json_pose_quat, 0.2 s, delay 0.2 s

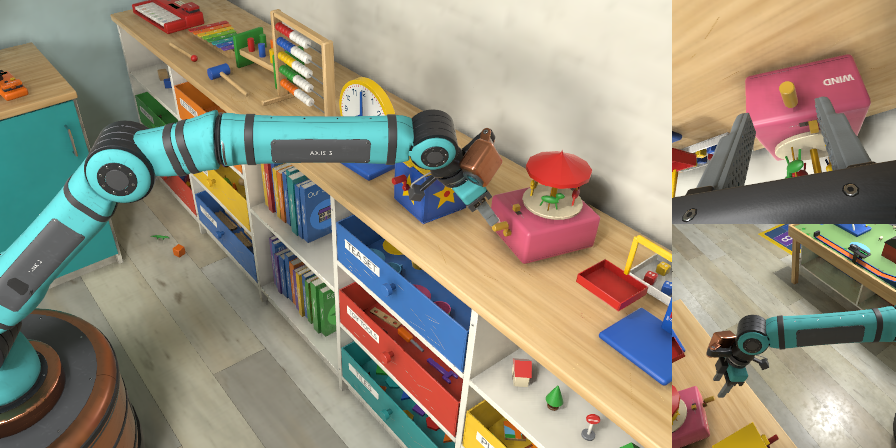R 1117 239 124, 48 26 -83, -48 88 0, 50. Camera 1047 -869 917, -16 78 -60, 98 18 -3
{"arm": {"position": [1.117, 0.239, 0.124], "rotation": [0.279, -0.239, 0.928, 0.071], "gripper": 0.050}}

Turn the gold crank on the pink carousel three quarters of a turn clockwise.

{"arm": {"position": [1.130, 0.249, 0.101], "rotation": [0.278, -0.237, 0.928, 0.070], "gripper": 0.033}}
